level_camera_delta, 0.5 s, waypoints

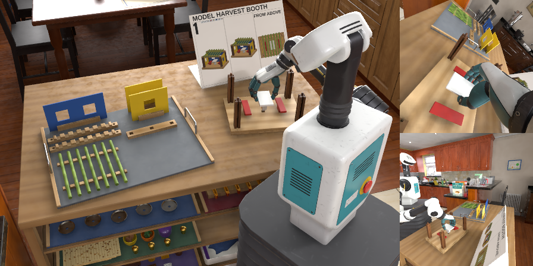R 225 990 1399, -4 100 -3, -99 -4 -12, 47, tips 15 16 124, 21 78 125, 5 78 125, -13 77 122, -28 74 109. Base. Camera 1076, -1 64 77, 100 2 0

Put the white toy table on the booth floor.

R499504500500500500486t501520496i500488498m500493498r500496499l500500500 B500500500
